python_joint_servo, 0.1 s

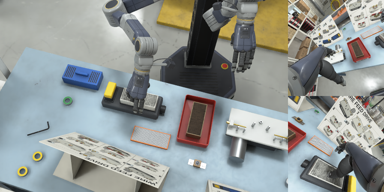R joints 56 81 -70 85 55 -80 37, 592 -343 986, -1 -1 -100, 97 -23 -1, 79, tips 15 -1 124, 24 94 125, 6 94 125, -10 40 66, -21 39 59. L joints -56 80 26 90 -59 -115 -8, 476 -4 1141, 0 0 -100, -100 0 0, 96, tips 15 12 123, 21 -106 124, 4 -106 125, -13 -107 122, -28 -104 102. Torso joints 529. Camera 1210 -299 2165, -48 -3 -88, -4 100 -1
right.servo_j([0.976, 1.406, -1.215, 1.480, 0.966, -1.394, 0.640])
right.gripper.move(0.079)
right.move_thumb(0.015, -0.001, 0.124)
right.move_index(0.024, 0.094, 0.125)
right.move_middle(0.006, 0.094, 0.125)
right.move_ring(-0.010, 0.040, 0.066)
right.move_little(-0.021, 0.039, 0.059)
left.servo_j([-0.986, 1.400, 0.461, 1.569, -1.032, -2.015, -0.131])
left.gripper.move(0.096)
left.move_thumb(0.015, 0.012, 0.123)
left.move_index(0.021, -0.106, 0.124)
left.move_middle(0.004, -0.106, 0.125)
left.move_ring(-0.013, -0.107, 0.122)
left.move_little(-0.028, -0.104, 0.102)
torso.move(0.529)

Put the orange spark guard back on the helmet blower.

right.servo_j([0.859, 1.432, -1.222, 1.336, 0.954, -1.353, 0.636])
right.move_ring(-0.010, 0.040, 0.065)
left.servo_j([-0.986, 1.401, 0.460, 1.569, -1.033, -2.017, -0.131])
